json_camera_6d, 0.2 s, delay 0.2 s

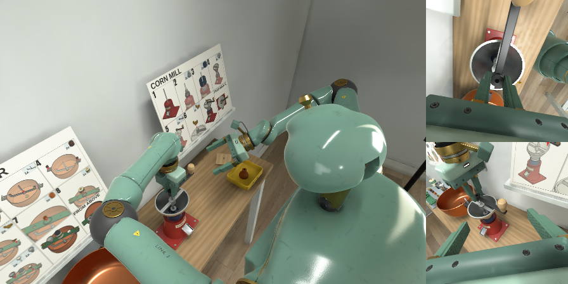R 0 64 923, -87 46 17, -20 -65 74, 109. L -147 170 886, -3 77 64, 83 38 -42, 22. Base. Camera 954, 0 -75 -66
{"right": {"position": [0.000, 0.064, 0.923], "rotation": [-0.454, -0.607, -0.652, -0.198, -0.645, 0.738], "gripper": 0.109}, "left": {"position": [-0.147, 0.170, 0.886], "rotation": [0.562, -0.515, 0.648, 0.827, 0.376, -0.418], "gripper": 0.022}, "base": [0.000, 0.000, 0.000]}

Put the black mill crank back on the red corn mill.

{"right": {"position": [0.001, 0.063, 0.923], "rotation": [-0.453, -0.607, -0.653, -0.198, -0.645, 0.738], "gripper": 0.109}, "left": {"position": [-0.147, 0.175, 0.891], "rotation": [0.562, -0.517, 0.646, 0.827, 0.377, -0.418], "gripper": 0.000}, "base": [0.000, 0.000, 0.000]}
